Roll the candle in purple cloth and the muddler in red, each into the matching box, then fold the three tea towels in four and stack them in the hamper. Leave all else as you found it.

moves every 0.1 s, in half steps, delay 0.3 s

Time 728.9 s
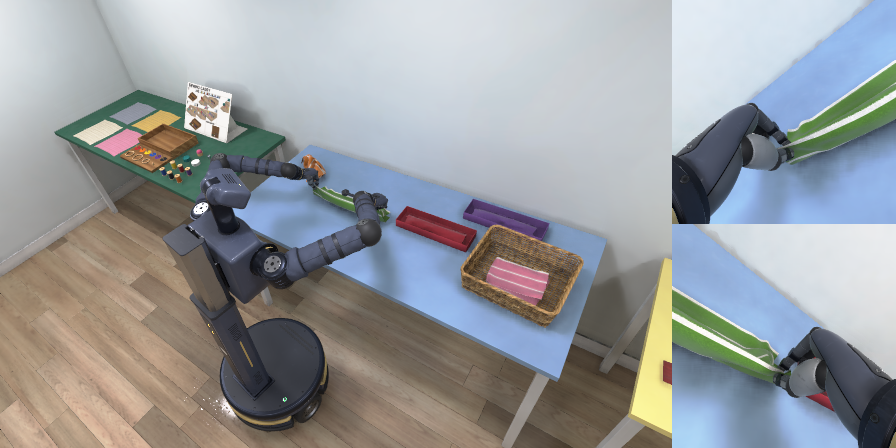C544 R517819594508599515560483579000t515537625i517551626m507545563r490543556l478542551e504749492 L446819649513599510440516422000t514461625i516447626m507455563r490457556l478458551e345761635

R474520464504500496500 L474520464504500496500
R472518465506500497500 L472520465506500497500
R474516467506500497500 L474518467506500497500
R475518468506500497500 L475518468504500496500
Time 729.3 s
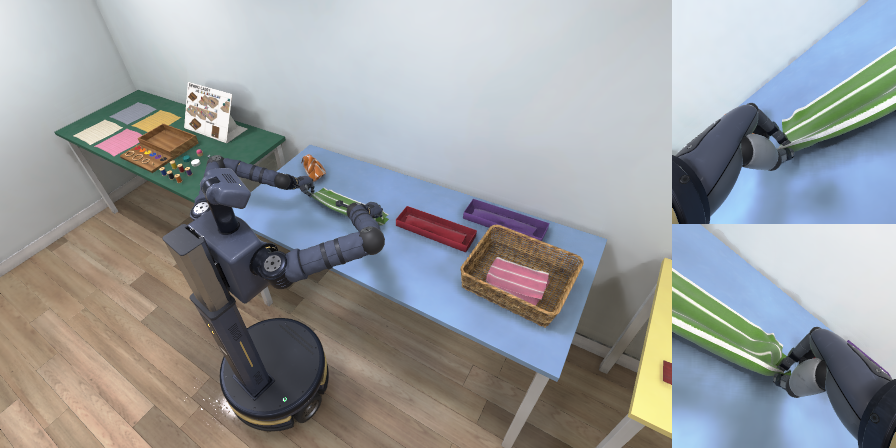C544 R511824586511598519559479578000t515537625i517551626m507545563r490543556l478542551e506752485 L440824641516598514440521423000t514461625i516447626m507455563r490457556l478458551e340764635

R477518469504500496500e504516479 L480516469504500496500
R478514474506500494500e504516479 L480514472507500496500
R481514474508500494500e502522477 L480514475508500494500
R483514475508500494500e502522477 L481512476508500494500
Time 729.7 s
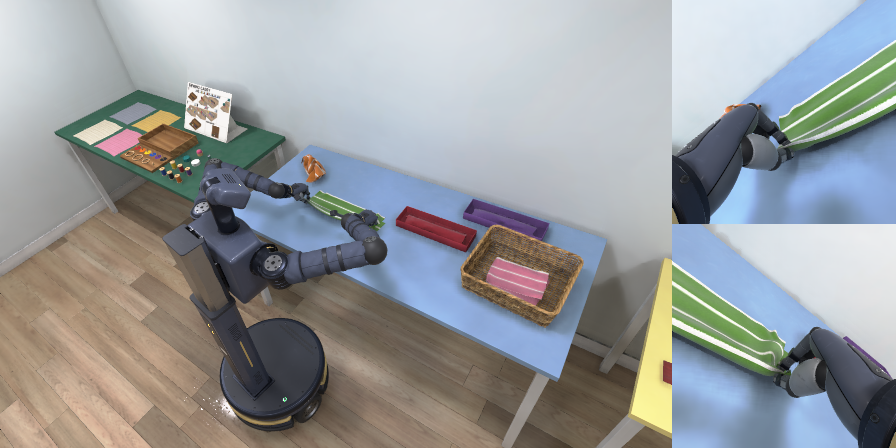C544 R506828579513596523559474577000t515537625i517551626m507545563r490543556l478542551e507757478 L434828634519596518441526424000t514461625i516447626m507455563r490457556l478458551e337768634

R484512479506500497500e501518484 L487510479507500496500
R491504489503500497500e501510490 L493506487
Re501500496
hold
